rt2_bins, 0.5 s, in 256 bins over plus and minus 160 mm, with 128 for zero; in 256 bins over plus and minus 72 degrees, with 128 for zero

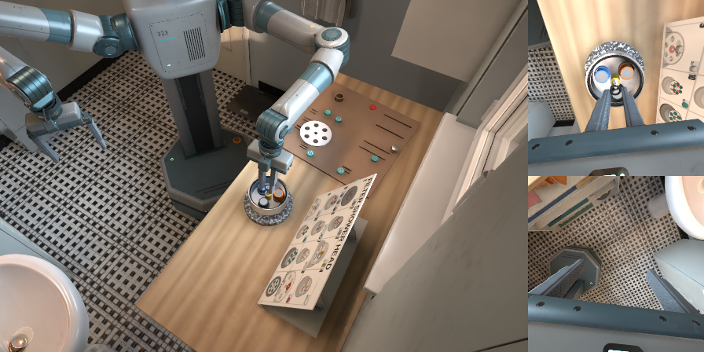R 447 -405 250, 0 0 -100, 0 -100 0, 128. L 697 106 127, 11 -10 -99, 75 67 1, 23. Base. Camera 1245 -96 1088, -52 18 -84, 35 94 -1

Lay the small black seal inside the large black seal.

0 128 128 128 128 128 128 0 128 128 127 128 128 128 213 128 128 128
